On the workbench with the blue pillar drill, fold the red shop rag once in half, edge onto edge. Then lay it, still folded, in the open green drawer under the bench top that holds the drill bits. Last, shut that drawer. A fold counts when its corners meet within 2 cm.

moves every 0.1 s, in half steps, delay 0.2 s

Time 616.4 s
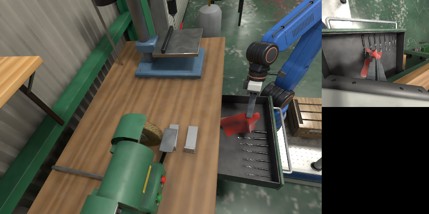C550 R567692375485590459457456421003

R524546541511502501500
R525538544509500500500
R525530548507500499500
R525526548508498497500
R523524543506498496500
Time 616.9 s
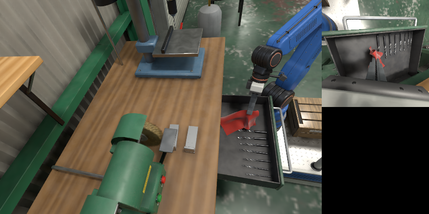C550 R573705388482593467455463419003

R518524536506498496500
R514524529505498498500
R513520522505498498500
R510512516
hold
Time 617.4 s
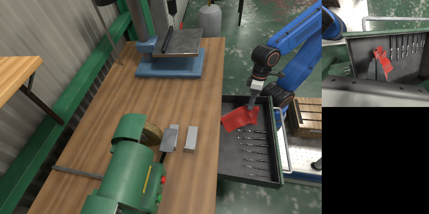C550 R579712399485595471456467416003

hold
R501498498
hold
hold
R501498498500498500500
R502498501503494499500
